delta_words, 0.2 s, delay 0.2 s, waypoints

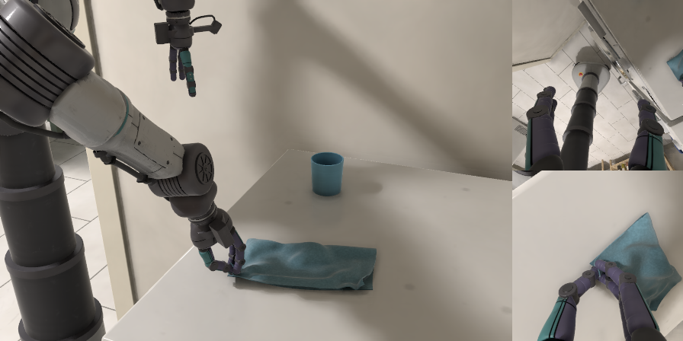R -50 437 618, 28 94 20, 75 -35 56, 0, tips 0 -1 97, 8 3 98, -8 2 98. L -127 261 885, 0 100 0, 35 0 -94, 83, tips 0 50 96, 8 -49 97, -8 -49 97. Camera 456, -2 43 90, 100 4 0

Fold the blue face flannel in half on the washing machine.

R right 1 down 2 away 1 open 1t500507496i500492496m500495497 L right 0
